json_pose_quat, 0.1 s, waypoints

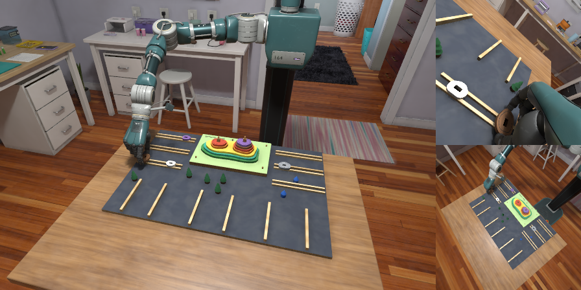R 588 -453 34, 0 0 -100, 100 3 0, 25, tips 15 20 124, 15 74 125, 6 44 65, -10 41 58, -21 41 53. Camera 1282 -30 667, -78 -17 -60, -21 98 0
{"arm": {"position": [0.588, -0.453, 0.034], "rotation": [0.002, 0.695, 0.719, 0.001], "gripper": 0.025, "thumb": [0.015, 0.020, 0.124], "index": [0.015, 0.074, 0.125], "middle": [0.006, 0.044, 0.065], "ring": [-0.010, 0.041, 0.058], "little": [-0.021, 0.041, 0.053]}}

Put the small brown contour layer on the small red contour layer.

{"arm": {"position": [0.588, -0.453, 0.049], "rotation": [0.004, 0.693, 0.721, 0.004], "gripper": 0.010, "thumb": [0.016, 0.027, 0.123], "index": [0.016, 0.066, 0.124], "middle": [0.006, 0.045, 0.065], "ring": [-0.010, 0.042, 0.058]}}
